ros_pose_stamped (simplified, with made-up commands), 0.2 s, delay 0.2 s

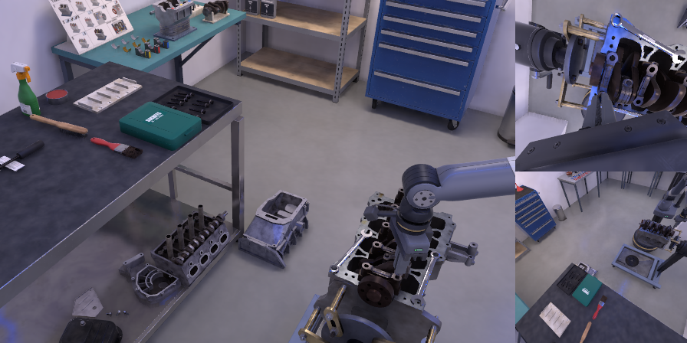R 557 184 1038, 0 0 -100, 53 -85 0, 6. Base. Camera 486 1020 1864, 37 -72 -60, -88 -47 2
pose: {position: {x: 0.5566, y: 0.1839, z: 1.0385}, orientation: {x: 0.962, y: 0.273, z: 0.002, w: 0.000}}
gripper: {position: 0.0057}
base: {forward: 0.0000, left: 0.0000, turn_left: 0.000}

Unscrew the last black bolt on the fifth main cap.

pose: {position: {x: 0.5562, y: 0.1831, z: 1.0311}, orientation: {x: 0.921, y: 0.391, z: 0.000, w: 0.002}}
gripper: {position: 0.0078}
base: {forward: 0.0000, left: -0.0001, turn_left: 0.000}
